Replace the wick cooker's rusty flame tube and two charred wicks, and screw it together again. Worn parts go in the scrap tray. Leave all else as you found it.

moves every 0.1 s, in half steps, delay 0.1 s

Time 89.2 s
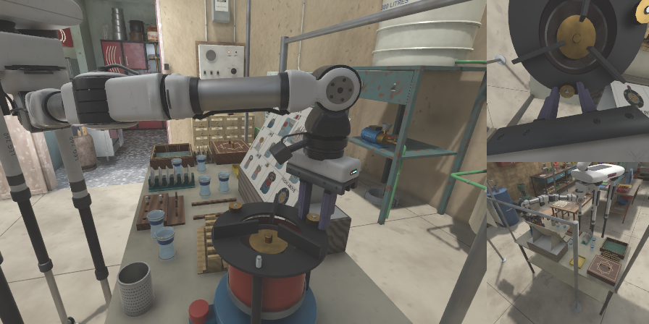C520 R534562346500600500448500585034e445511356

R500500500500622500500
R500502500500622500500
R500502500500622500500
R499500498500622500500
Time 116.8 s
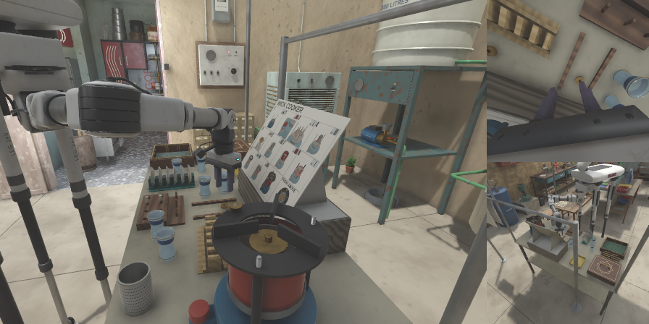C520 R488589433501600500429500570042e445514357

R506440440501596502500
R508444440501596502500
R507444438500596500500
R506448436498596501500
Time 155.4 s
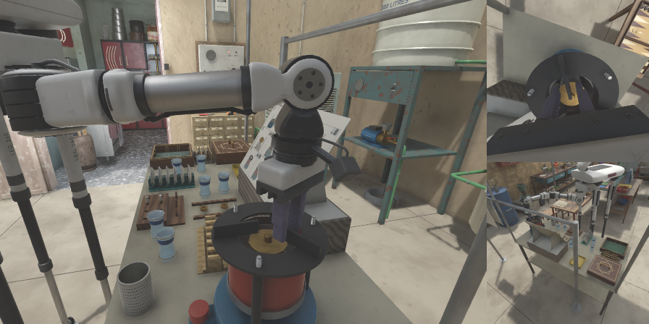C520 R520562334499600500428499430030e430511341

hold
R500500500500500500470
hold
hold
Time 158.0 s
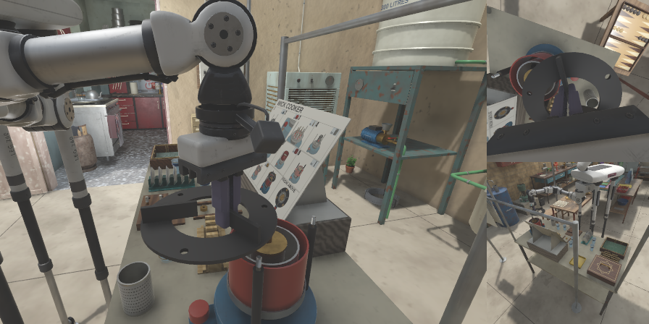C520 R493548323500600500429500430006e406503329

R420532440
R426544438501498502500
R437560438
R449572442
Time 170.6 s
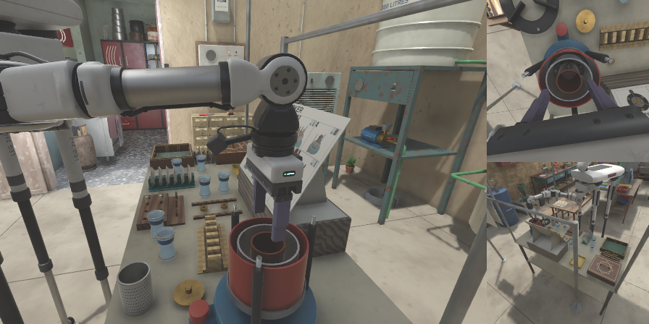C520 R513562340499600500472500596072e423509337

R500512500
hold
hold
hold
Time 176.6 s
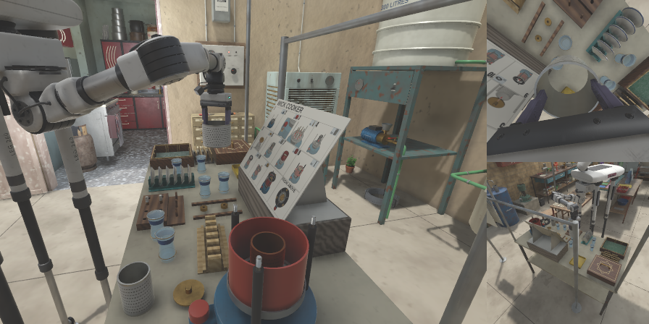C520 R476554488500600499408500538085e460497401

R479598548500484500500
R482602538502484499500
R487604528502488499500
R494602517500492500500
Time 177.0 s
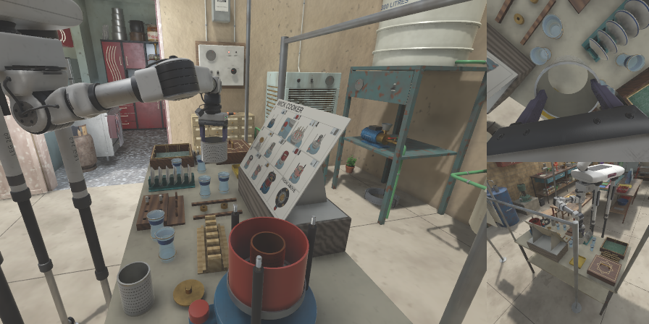C520 R473573497500600499404500528085e462505408

R497596510500494500500
R499576503
R497556499
R499540498
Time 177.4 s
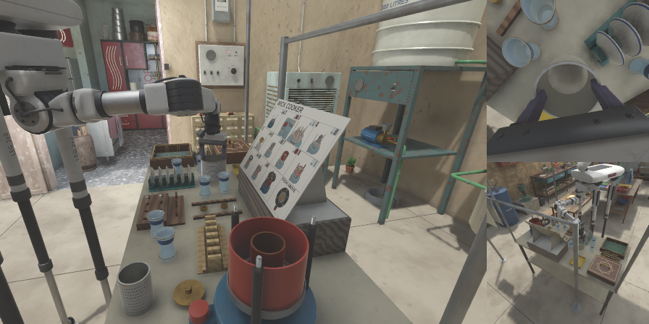C520 R471594500500600499403500524085e464516413

R499530498
R500516500
hold
hold
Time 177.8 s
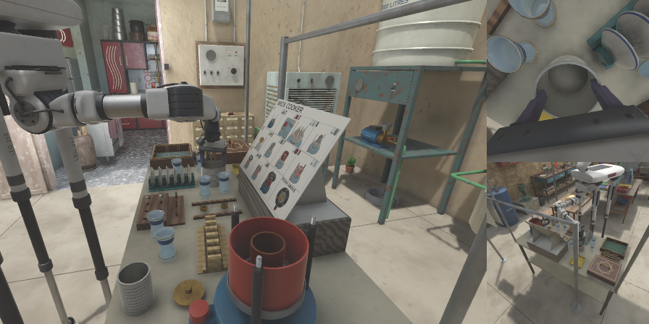C520 R471599500500600500403500524085e464518413

R500506500500500500490
R500506500500500500490
R500506500500500500490
hold
R502500499500500500495
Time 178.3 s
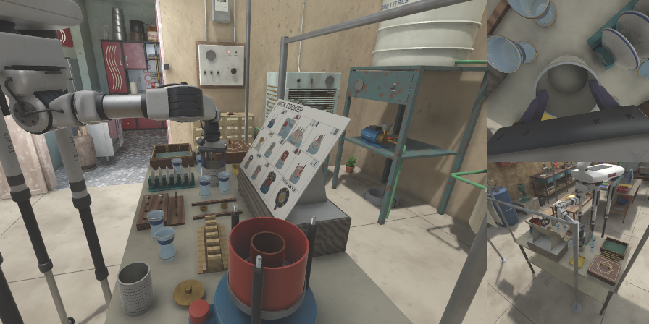C520 R471600500500600500403500524075e464519413

hold
hold
R500498500500500500505
hold
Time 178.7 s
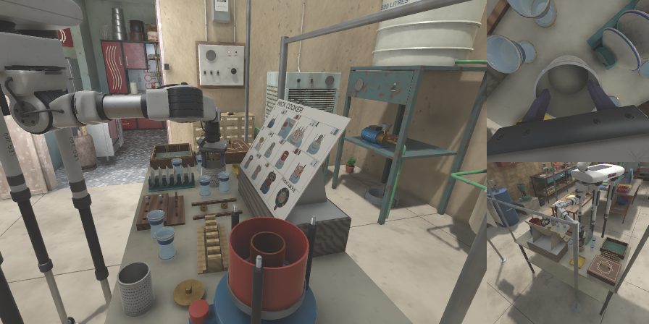C520 R471600500500600500403500524070e464519413

hold
hold
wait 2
R499478498
R501454496
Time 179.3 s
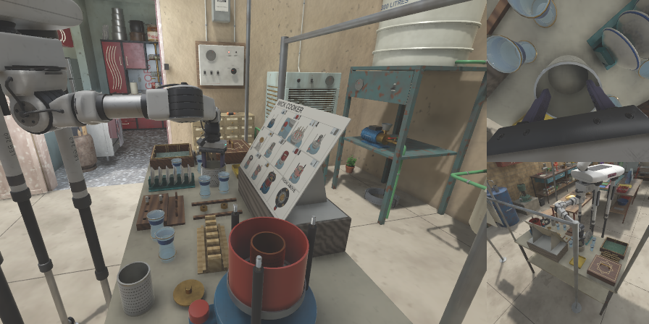C520 R471600500500600500403500524070e464518413

R502442489
R506444476500502500508
R516446450500506500500
R526452425500510500500
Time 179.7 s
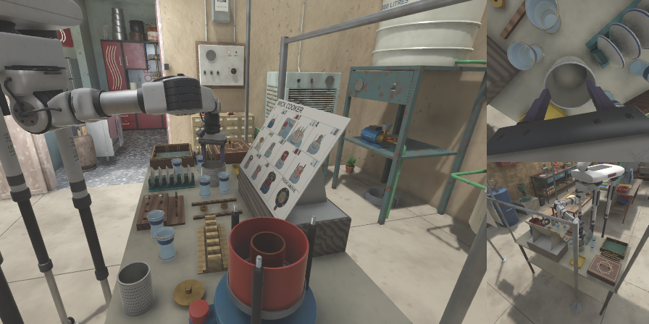C520 R472589497500600500403500524070e464512409

R529456411501512502500
R530460406501514502500
R531464404498518501500
R532468401498518501500
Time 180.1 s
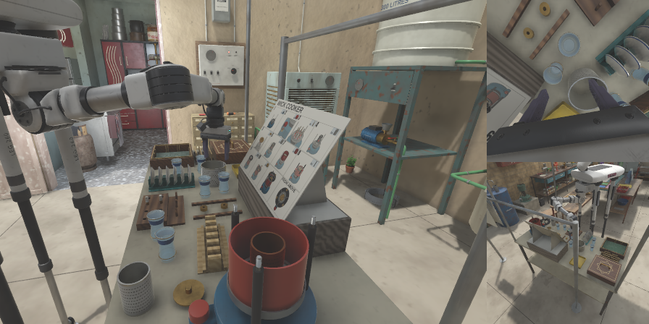C520 R478578477500600500406500534078e459505387

R534470400500518500500
R533472398500518500500
R535474398498518501500
R538476399498518501500
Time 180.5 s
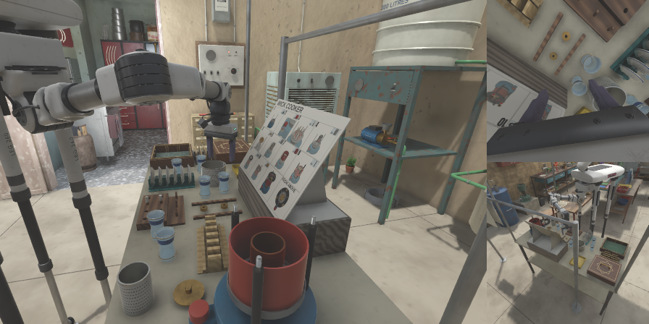C520 R485572455500600500411500546078e451501370

R540476400500518500500
R541474402500518500500
R538474401498518501500
R536474400498518501500
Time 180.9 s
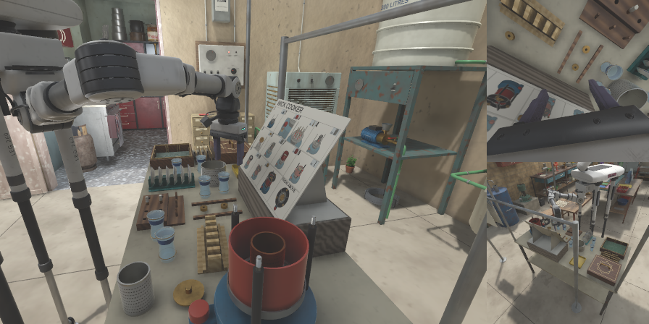C520 R492567436500600500417500556078e444499360

R538476399500518500500e462500454
R539478396500518500500
R539478396500518500500
R537478397499518498500
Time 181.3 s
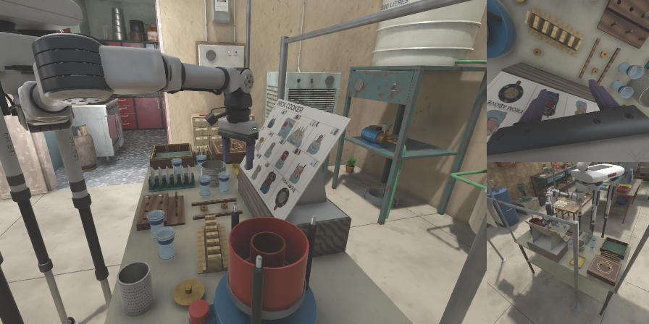C520 R500562415500600500426500567078e436499350

R533482398497518499500
R531486399498518501500
R529492398500516500500
R526496395500518500500
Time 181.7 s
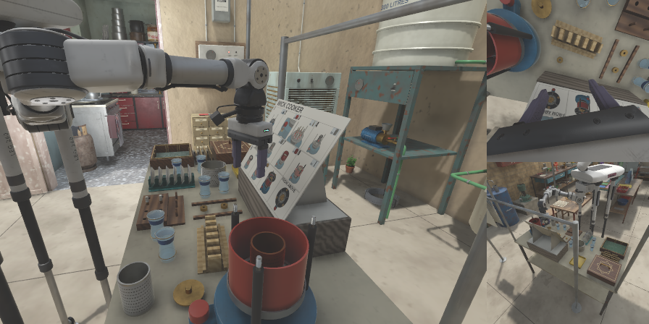C520 R507558390500600500437500577078e429498344

R520502392500518500500
R517508394500518500500
R513514391497518499500
R511518391497516499500
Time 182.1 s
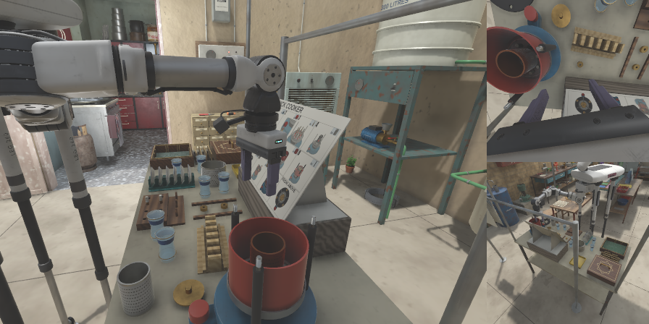C520 R511558367500600500447499585078e424501340

R510520394500514500500
R509522403500510500500
R505520421
R504514445499502498500
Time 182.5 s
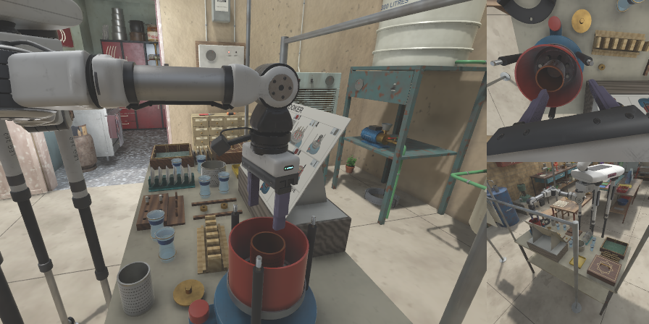C520 R513562348500600500455500589078e423504338

R502508471
hold
R500500500498500501500
hold
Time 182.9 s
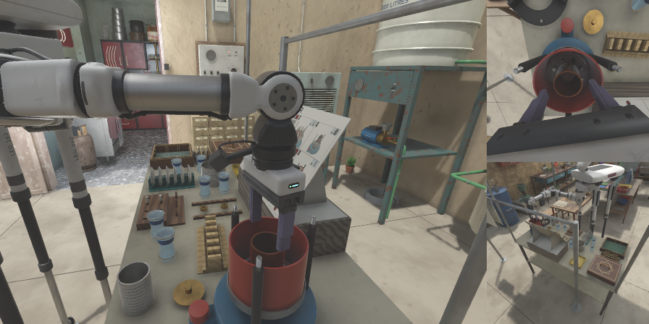C520 R513564340500600500455500590078e422506337

hold
hold
R503516501
R503532501
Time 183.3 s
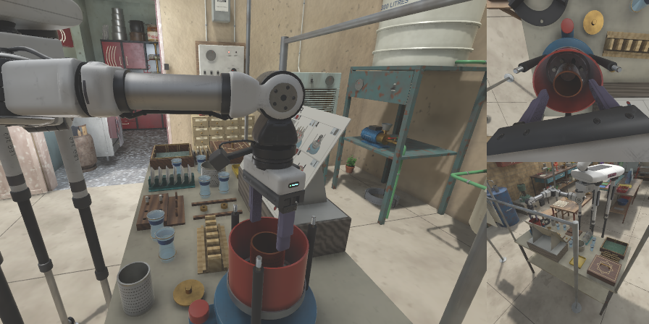C520 R513564340500600500455500590078e423506337

R500538500
R500536500
R500532500
R500524500
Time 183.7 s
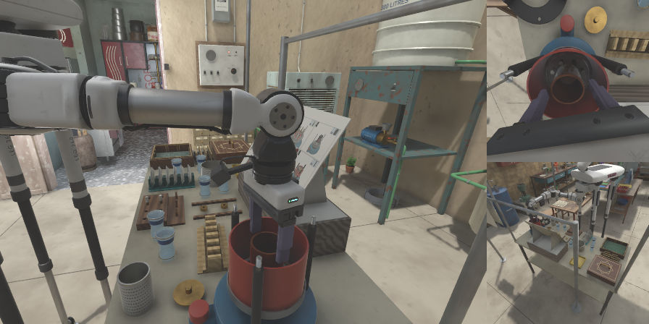C520 R513571340500600500455500590078e423509337

R499514498500502500500
hold
hold
R500498500500500500460
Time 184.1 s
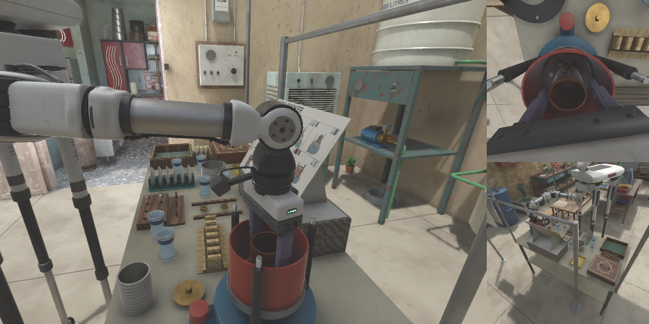C520 R513575340500600500456500590078e423510336

R500500500500500500460
R500500500500500500460
hold
R500500500500500500460
R500500500500500500490
R500500500500500500490
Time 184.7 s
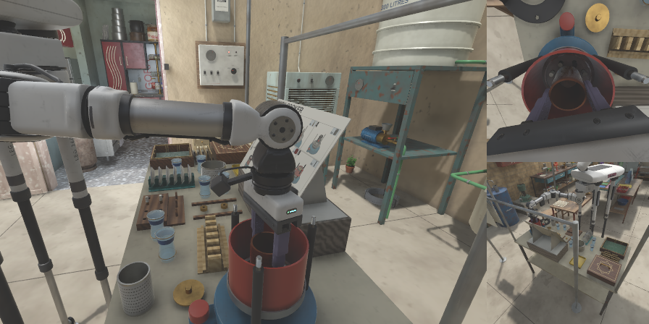C520 R513575340500600500456500590060e423510336

R500500500500500500490
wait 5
R500474500
R500444500
R502414499
R502402499
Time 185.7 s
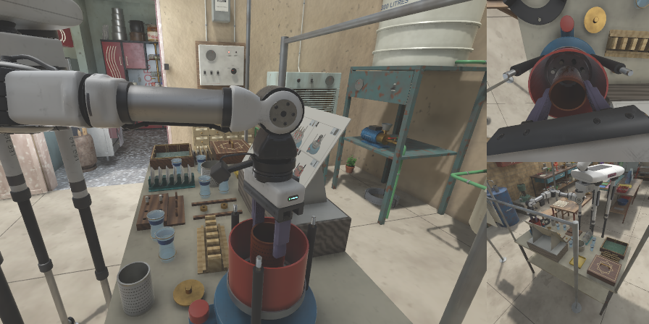C520 R513567340500600500456500590060e423508337

R501408502
R500428500
R500460500
R500486500
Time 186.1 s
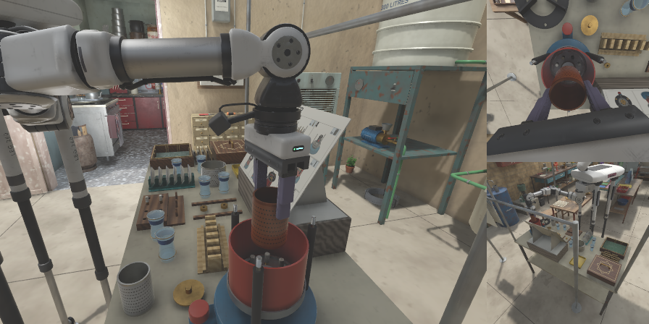C520 R513549340500600499456500590060e423499340

hold
hold
R500490523502498499500
R500478551
R499468579500496500500
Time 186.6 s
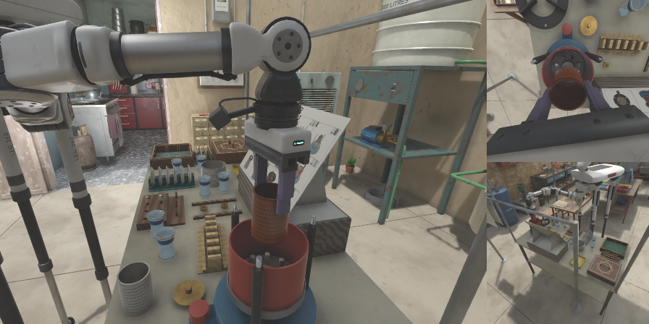C520 R513549342500600500456500590060e423498340

R500468598498496501500
R501470608500494500500
R500476611500492500500
R496480610500490500500
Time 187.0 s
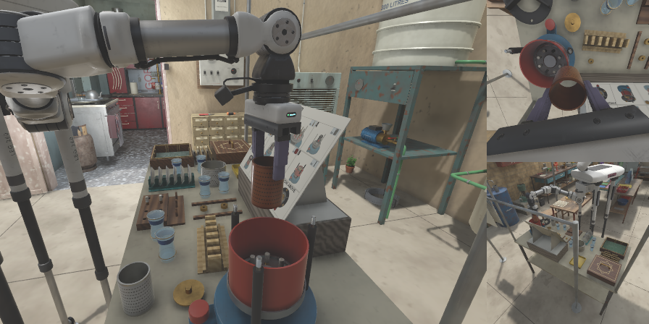C520 R514542361500600500453500588060e425493343

R492486612501490502500
R492490613503492501500
R492494613502492499500
R490496612500490500500
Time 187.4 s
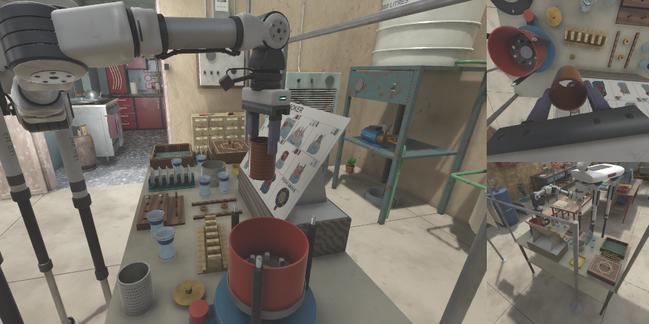C520 R513539388500600500447500585060e432490351

R488496613500490500500
R485496612500490500500
R483500611500490500500
R481502611502490499500e540520541
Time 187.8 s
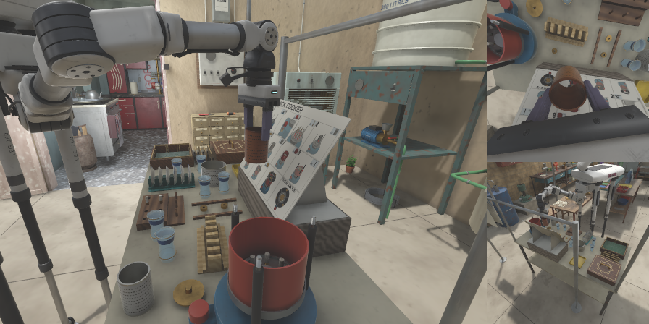C520 R510538412500600499440500580060e439488360

R479504612502490499500e544526544
R477506611500492500500
R475504611500492500500
R472504610500490500500
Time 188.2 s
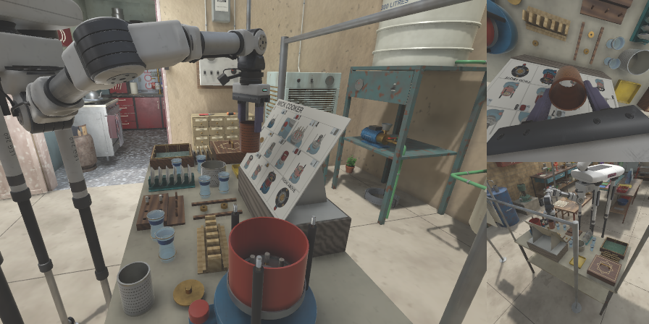C520 R506539436500600499435500576060e448491370

R474504610500490500500
R473506608502490499500
R474506610502490499500
R473512608500490500500
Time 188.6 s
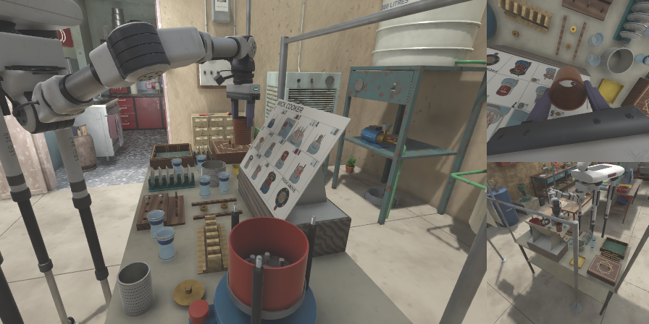C520 R501540459500600500430500571060e454490385

R471518608500492500500
R475528607500492500500
R481536605502490499500
R488546600502490499500
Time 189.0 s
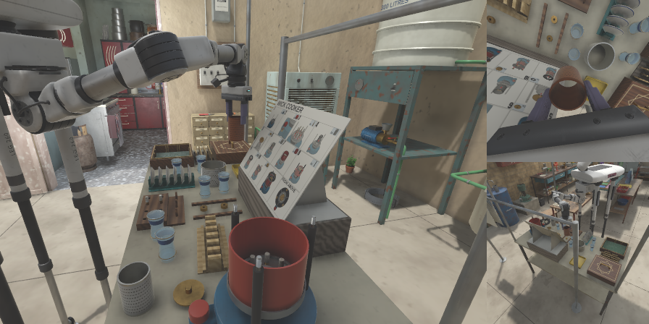C520 R496544480500600499426500567060e458492398

R494554596500490500500
R505564590500490500500
R514574584502490499500
R524582577502492499500
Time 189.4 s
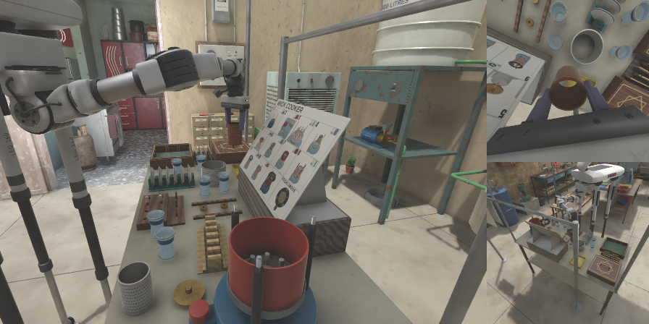C520 R495555500499600499421500561060e461499417

R529586568502492499500
R533586562502494499500
R536582557501496497500
R531564544
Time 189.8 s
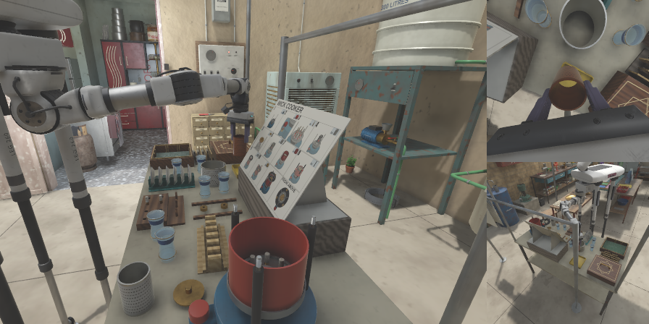C520 R501573515499600500418499557060e461511435

R525544527499498498500
R516522513
hold
hold
